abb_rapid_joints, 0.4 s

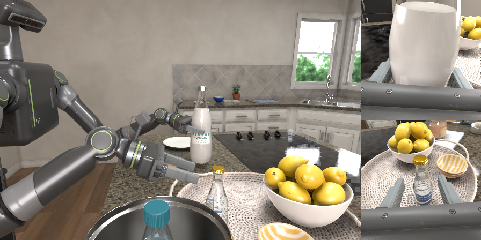R joints 13 47 115 -159 56 31, 617 -414 1082, 94 -8 -34, -9 -100 0, 57. L joints 41 -6 78 32 -43 -30, 757 -8 1076, 81 -57 -17, -57 -82 0, 80. Torso joints 754. Camera 519 -894 1308, 15 97 -21, 99 -15 0
T_ROB_R: MoveAbsJ [13.2,46.6,115.2,-159.2,56.0,30.7], vmax, fine, tool0;
T_ROB_R: g_MoveTo 57.0;
T_ROB_L: MoveAbsJ [41.1,-6.5,77.6,31.7,-42.7,-29.9], vmax, fine, tool0;
T_ROB_L: g_MoveTo 79.9;
Set_torso [753.8];

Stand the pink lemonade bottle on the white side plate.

T_ROB_R: MoveAbsJ [13.0,46.7,115.4,-159.3,56.0,30.9], vmax, fine, tool0;
T_ROB_L: MoveAbsJ [41.0,-4.7,81.6,30.3,-45.5,-26.4], vmax, fine, tool0;
T_ROB_L: g_MoveTo 69.8;
